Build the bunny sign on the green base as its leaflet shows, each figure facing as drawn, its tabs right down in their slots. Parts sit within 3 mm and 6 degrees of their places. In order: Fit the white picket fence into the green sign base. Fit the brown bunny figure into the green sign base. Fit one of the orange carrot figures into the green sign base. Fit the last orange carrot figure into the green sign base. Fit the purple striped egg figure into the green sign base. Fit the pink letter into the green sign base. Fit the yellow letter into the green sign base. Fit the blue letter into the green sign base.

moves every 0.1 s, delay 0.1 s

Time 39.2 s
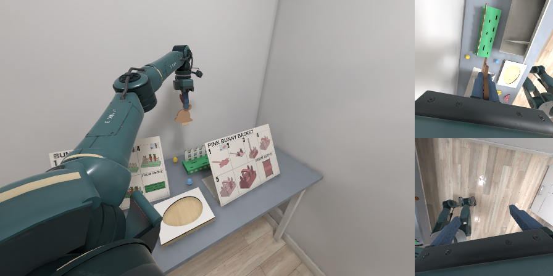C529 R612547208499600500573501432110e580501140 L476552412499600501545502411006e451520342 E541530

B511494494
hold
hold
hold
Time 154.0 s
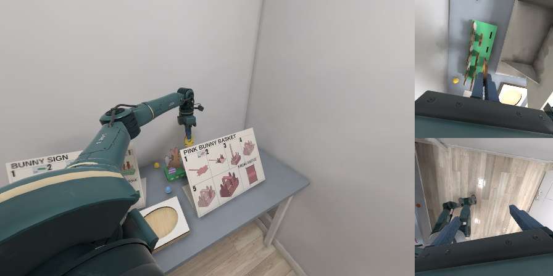C529 R613548208499600500573501432110e582501140 L478594408499600501547501412005e438544344 E541530

L514544505
L506542502
L501535500
L500528500
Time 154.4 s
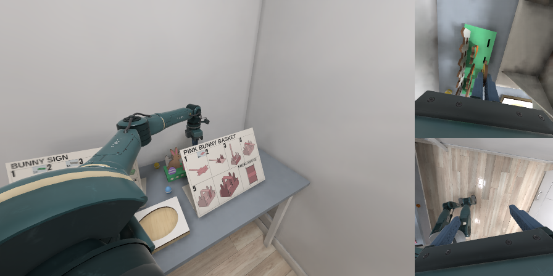C529 R613548208499600500573501432110e582501140 L484612409499600501547501412005e444551345 E541530

L501519501
L502512501
L501506500
hold
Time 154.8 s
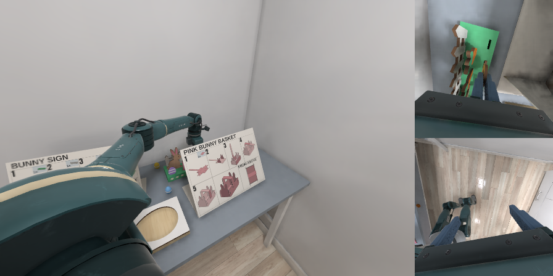C529 R613548208499600500573501432110e582501140 L485621410499600501547501412005e446554345 E541530

hold
hold
hold
L500501500
L500504500
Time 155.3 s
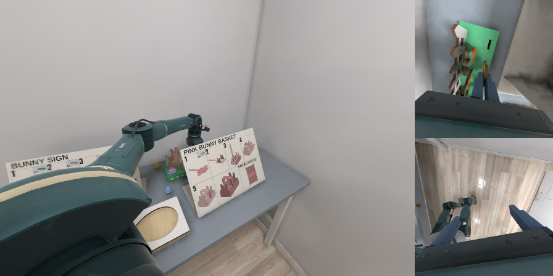C529 R613548208499600500573501432110e582501140 L485622409499600501547501412005e446555345 E541530

L500506499
L501507500
L502506500
L501506500
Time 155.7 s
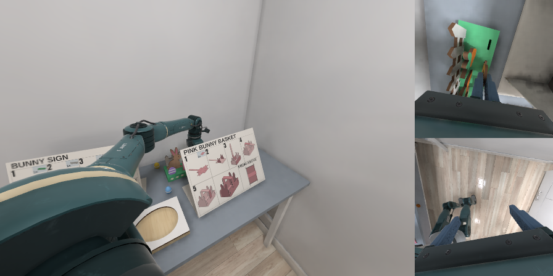C529 R613548208499600500573501432110e582501140 L485624409499600501547501412005e447555345 E541530

L501506500
L500506500
L500506500
L500506500
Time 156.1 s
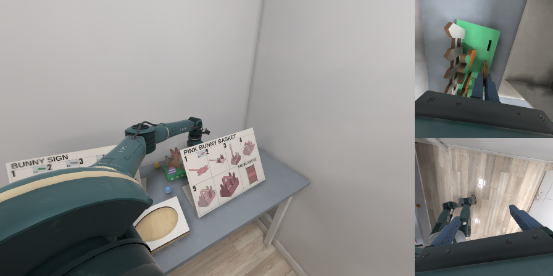C529 R613548208499600500573501432110e582501140 L485627409499600501547501412005e447556345 E541530

L500507500
L501507500
L501506500
L501505500
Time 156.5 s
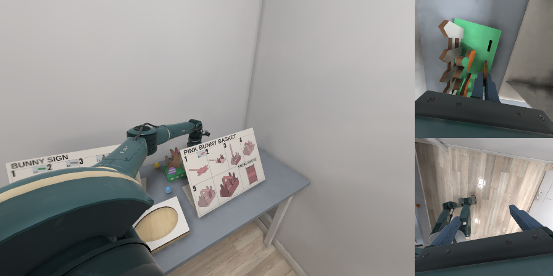C529 R613548208499600500573501432110e582501140 L485630409499600501547502412005e448558345 E541530

L500505499
hold
hold
L500501500
hold
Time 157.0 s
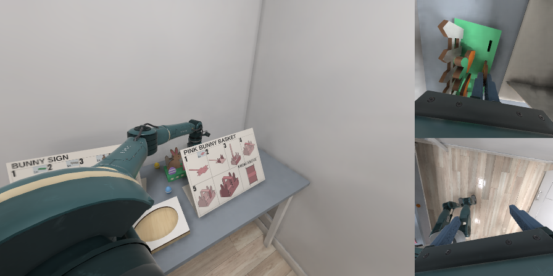C529 R613548208499600500573501432110e582501141 L485630410499600502547502412005e449558345 E541530

hold
hold
hold
hold
L500501500500500500514
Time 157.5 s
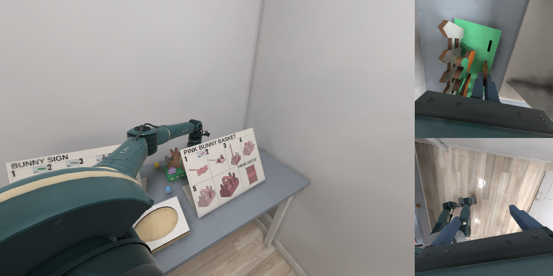C529 R613548208499600500573501432110e582501140 L485630410499600501547502412005e449558345 E541530

L500501500500500500512
hold
hold
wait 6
L500491500
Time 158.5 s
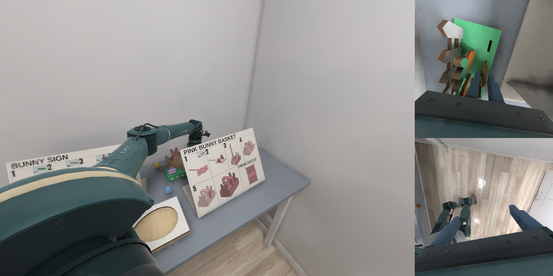C529 R613548208499600500573501432110e582501140 L485630409499600501547502412017e448558345 E541530

L500480500
L499467499
L496460499
L490454499
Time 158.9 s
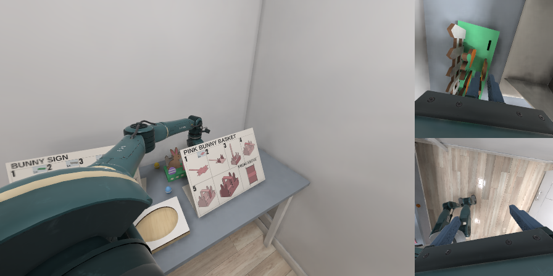C529 R613548208499600500573501432110e582501140 L485622409499600501547502412017e446555345 E541530

L485452498
L480452497
L478453496
L474454496
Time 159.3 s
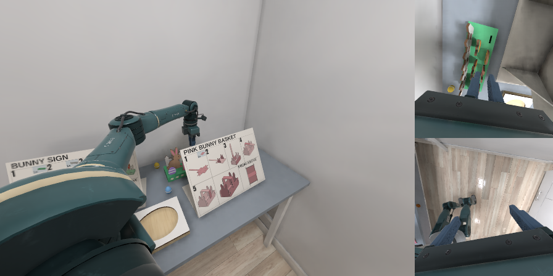C529 R613548208499600500573501432110e582501140 L479603409500600502547502412017e439547344 E541530

L471456497
L469458496
L469460494
L469463495
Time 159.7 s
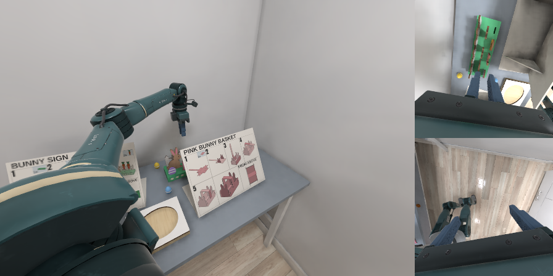C529 R613548208499600500573501432110e582501140 L468584407500600502547502412017e431542341 E541530

L470467496
L474475496
L479484496
L488496498
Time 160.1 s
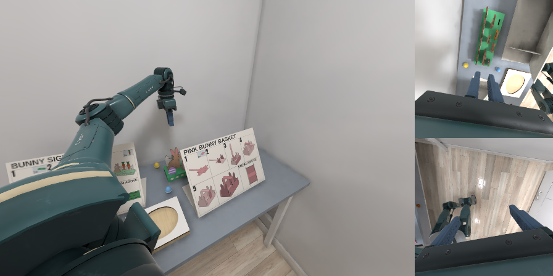C529 R613548208499600500573501432110e582501140 L455570405500600502547502412017e426538339 E541530

L495505500
L499506500
hold
hold
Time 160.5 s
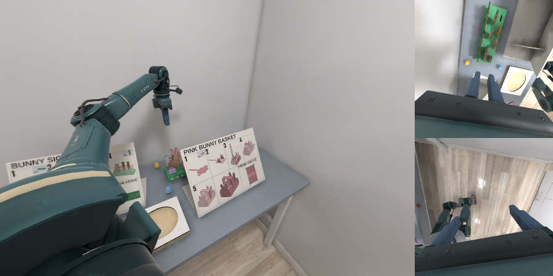C529 R613548208499600500573501432110e582501140 L452570405499600501547502412017e424539338 E541530

hold
B499501500
B495502500
B488505500
L499500500 B481508500
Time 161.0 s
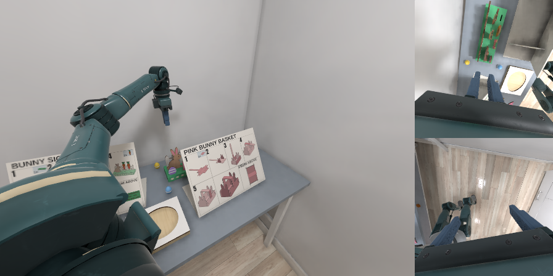C529 R612548208499600500573501432110e582501140 L452570404499600501547502412017e424539338 E541530

B475511499
B469514499
B464516499
B458519500
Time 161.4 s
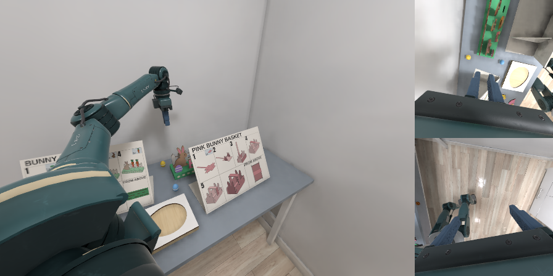C529 R612548208499600500573501432110e582501140 L452570405499600501547502412017e424539338 E541530

B453521499
B449523499
B445524499
B441526499
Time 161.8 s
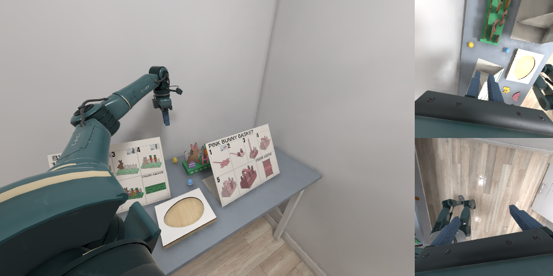C529 R613548208499600500573501432110e582501140 L452570405499600501547502412017e424539338 E541530

B438528499
B435529499
B433530499
B432530499
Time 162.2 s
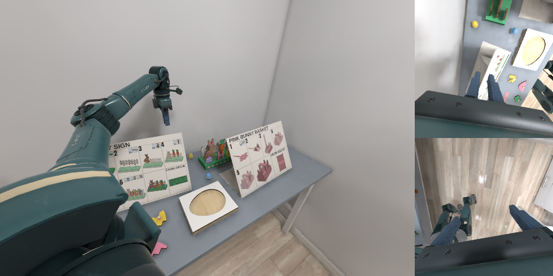C529 R613548208499600500573501432110e582501140 L452570405499600501547502412017e424539338 E541530

B431531499
B431531499
B431531499
B432530499
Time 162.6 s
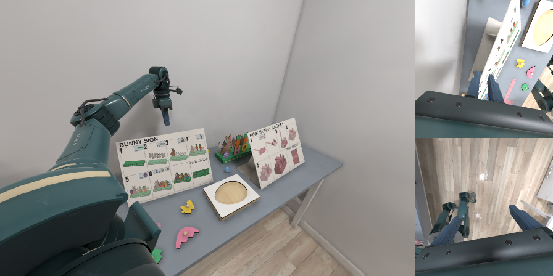C529 R613548208499600500573501432110e582501140 L452570405499600501547502412017e424539338 E541530

B434529498
B436529498
B439528499
B442526499
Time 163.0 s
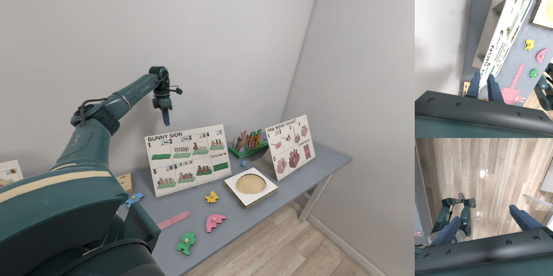C529 R613548208499600500573501432110e582501140 L452570405499600501547502412017e424539338 E541530

B446524499
B449522499
B454520500
B460518500
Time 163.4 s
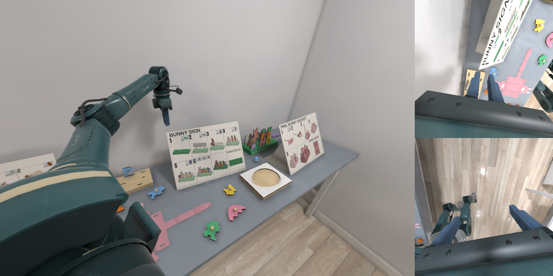C529 R613548208500600500573501432110e582501140 L452570405499600501547502412017e425539338 E541530

B465516499
B471513499
B477510499
B483507500
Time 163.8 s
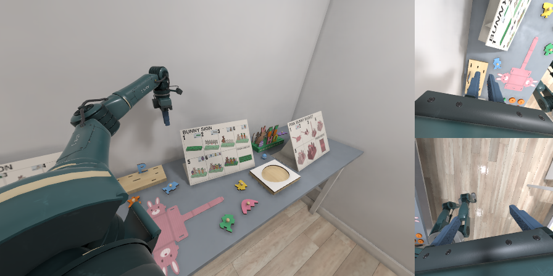C529 R613548208500600500573500432110e582501140 L452570405499600501547502412017e425539338 E541530

B489505500
hold
hold
hold
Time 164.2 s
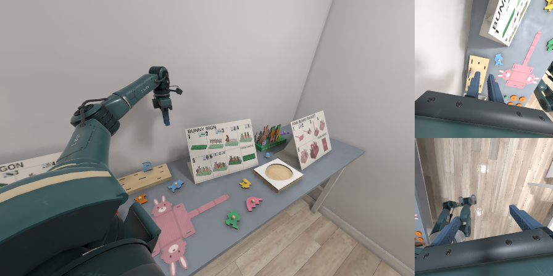C529 R613548208500600500573500432110e582501140 L452570405499600502547502412017e425539338 E541530

hold
hold
hold
hold
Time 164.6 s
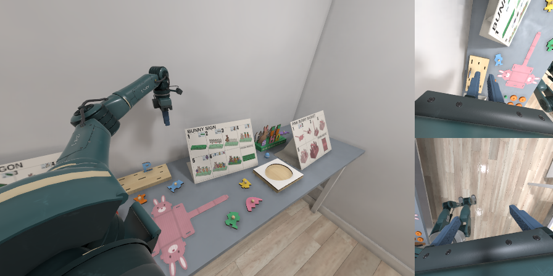C529 R613548208499600500573501432110e582501140 L452570405499600501547502412017e425539338 E541530

L494502499
L486506498
L477517497
L472528497
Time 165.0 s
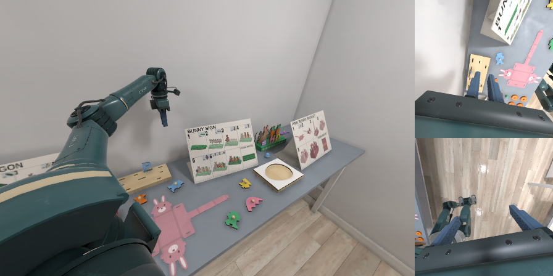C529 R613548208499600500573501432110e582501140 L448572404499600502547502412017e423539337 E541530

L468536496500499500500
L466539496
L466541496
L467541496
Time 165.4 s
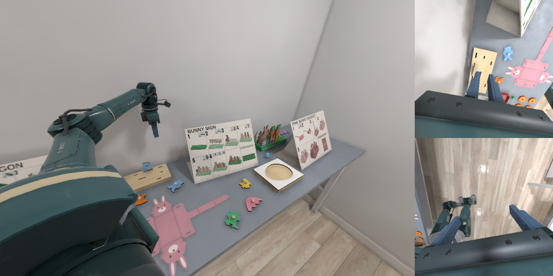C529 R613548208499600500573501432110e582501140 L435587403499600501547502412017e414543332 E541530

L468541496500499500500
L469541496
L470541497
L472540498
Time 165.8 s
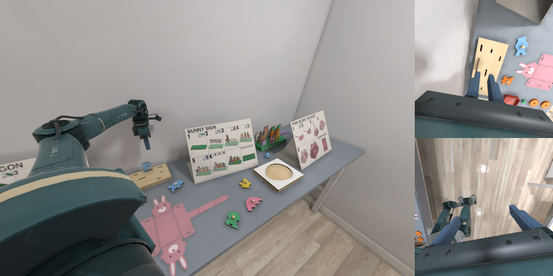C529 R613548208499600500573501432110e582501140 L422605401499600501548501412017e408546327 E541530

L478536498
L485530499
L493522499
L497514499
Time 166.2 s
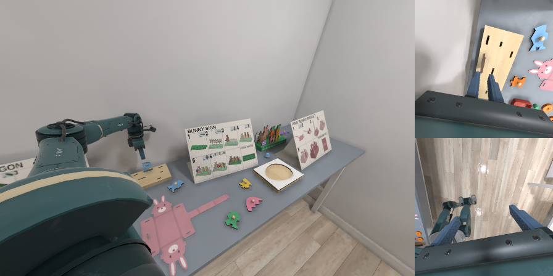C529 R613548208499600500573501432110e582501140 L413619401499600501548501412017e408547327 E541530

L500507500
hold
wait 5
L501500500
hold
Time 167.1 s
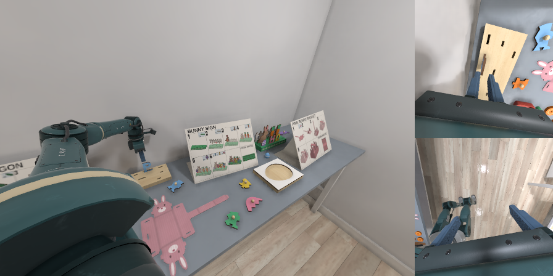C529 R613548208499600500573501432110e582501140 L413621400499600501548502412017e408548327 E541530

hold
hold
L499510501
L498520503
L498524503
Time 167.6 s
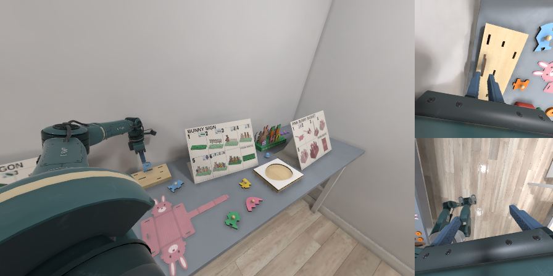C529 R613548208499600500573501432110e582501140 L413624401499600501548502412017e409548328 E541530

L499521502
L499517500
L500512500
L500506500
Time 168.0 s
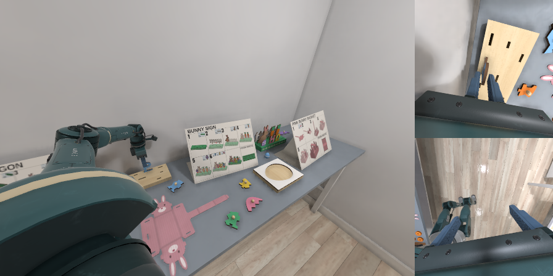C529 R613548208499600500573501432110e582501140 L412632401499600501548501412017e412551330 E541530

L500502500
hold
L500500500500499500482
hold
hold
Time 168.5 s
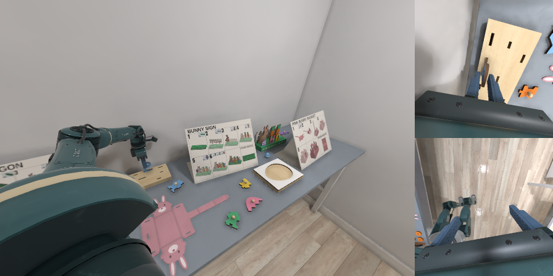C529 R613548208499600500573501432110e582501140 L413633401499600501549502413015e413551330 E541530

hold
hold
hold
L500492500
L501484500
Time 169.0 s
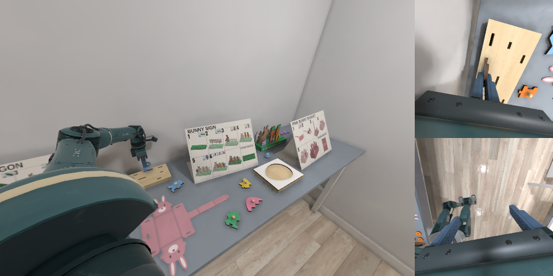C529 R613548208499600500573501432110e582501140 L413633401499600501549502413005e413551330 E541530

L505475501
L510470501
L519463499499501500500
L527458496
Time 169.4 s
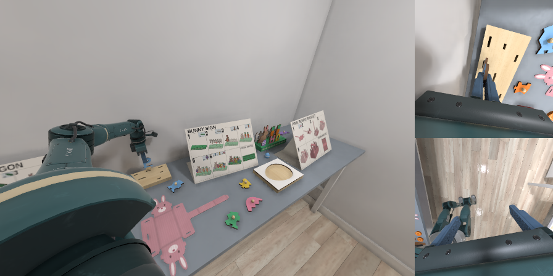C529 R613548208499600500573501432110e582501140 L415624402499600502549502413005e410549329 E541530

L533456497
L535456499500500500500
L535457500
L535458500
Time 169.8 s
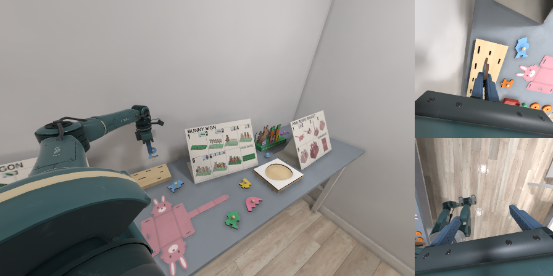C529 R613548208499600500573500432110e582501140 L427606401499600501548501412005e409546327 E541530

L535460499
Re500500500 L535461497e512492510
L536461497
L537458498500501500500
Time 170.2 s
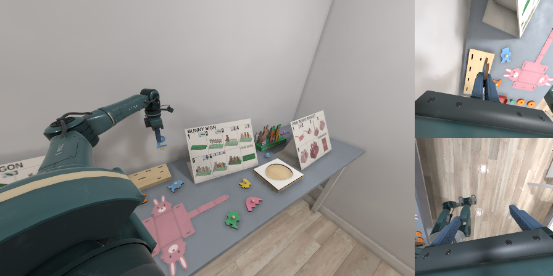C529 R613548208499600500573500432110e582501140 L442589400499600501548501412005e413544331 E541530

L538460497
L539461496
L539464496
L538467497
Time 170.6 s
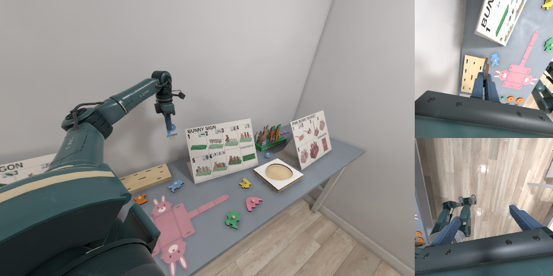C529 R613548208499600500573500432110e582501140 L458572399499600501547502412005e421540336 E541530

L533473498
L527481499
L517494500
L509503500
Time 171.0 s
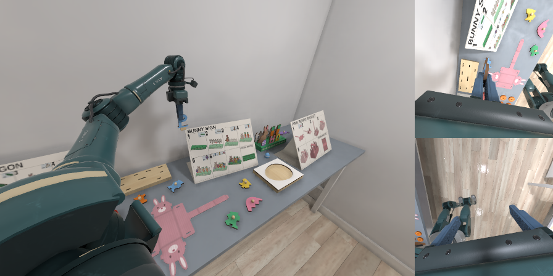C529 R613548208499600500573500432110e582501140 L472560398499600501547501412005e432535341 E541530

L503505500
hold
hold
hold
B501499500
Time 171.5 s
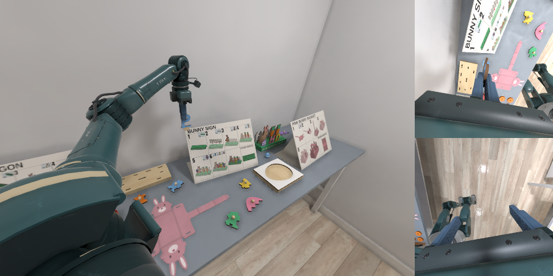C529 R613548208499600500573501432110e582501140 L474561398499600501547501412005e433536341 E541530

B505498500
B511496500
B517493500
L501501501 B522491500
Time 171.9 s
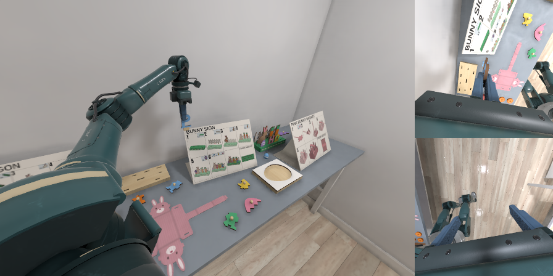C529 R613548208500600500573500432110e581501140 L474561398499600501547501412005e432536341 E541530

B527489500
B532487501
B537484501
B542482501
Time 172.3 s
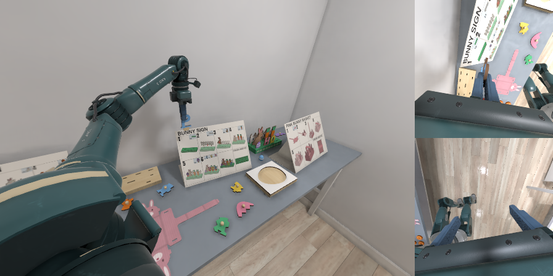C529 R613548208500600500573500432110e580501139 L474561398499600501547501412005e431536341 E541530

B547481500
B551479500
B554478500
B558476501
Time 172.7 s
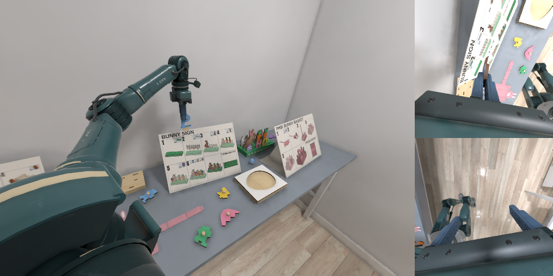C529 R613548208500600500573500432110e579501139 L474561398499600501547501412005e430536340 E541530

B561475501
B564473501
B566473501
B568472501
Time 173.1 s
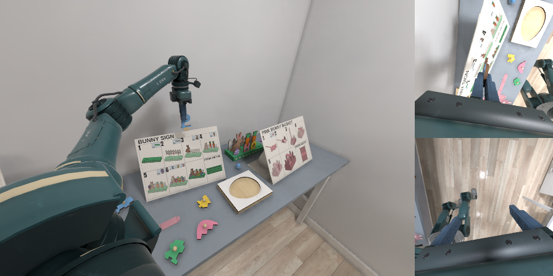C529 R613548208500600500573500432110e579501139 L474561398499600501547501412005e429536340 E541530

B569471501
B570471500
B571471500
B571471501
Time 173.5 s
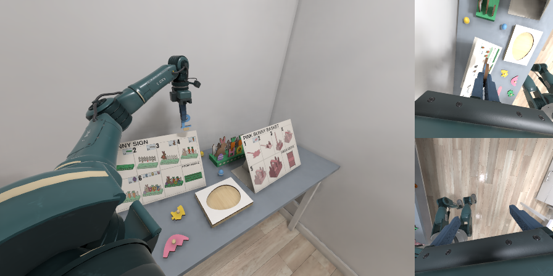C529 R613548208499600500573501432110e578501139 L474561398499600501547501412005e429536340 E541530

B571471501
B569471501
B568471501
B566472501
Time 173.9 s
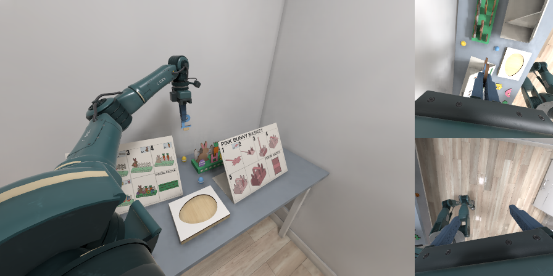C529 R613548208499600500573501432110e578501139 L474561397499600501547501412005e429536340 E541530

B565474501
B562475500
B559476500
B555477501
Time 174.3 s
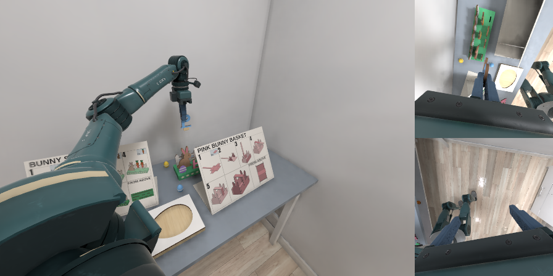C530 R613548208499600500573501432110e579501139 L474561397499600501547501412005e430536340 E541530

B552478501
B548480501
B544482500
B539484500
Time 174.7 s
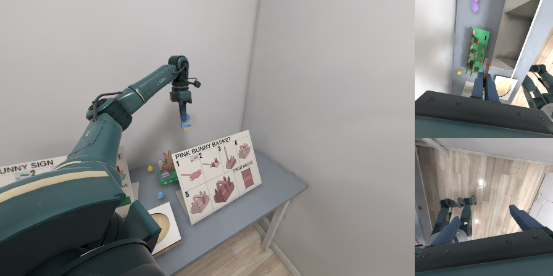C529 R612548208499600500573501432110e579501139 L474561398499600501547501412005e430536340 E541530

B533486500
B528488501
B523490501
B518493500
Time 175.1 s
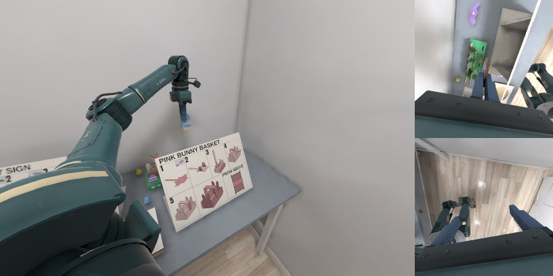C529 R613548208499600500573501432110e581501140 L474561398499600501547501412005e431536341 E541530

B512495500
B507497500
hold
hold
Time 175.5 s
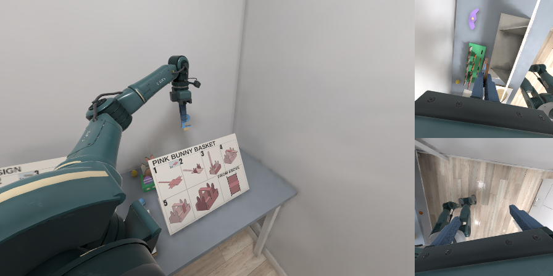C529 R613548208499600500573501432110e582501140 L474561398499600501547501412005e432536341 E541530

hold
hold
hold
L499506501
L497513501
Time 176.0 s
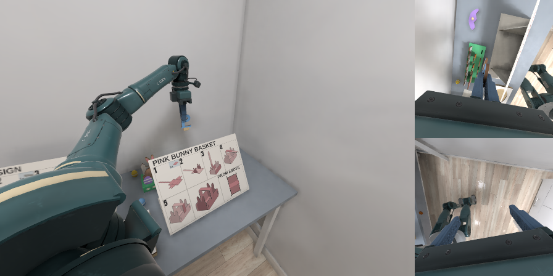C529 R613548208499600500573501432110e582501140 L474561398499600501547501412005e433536341 E541530

L495527502
L495539502
L496550503
L496554503
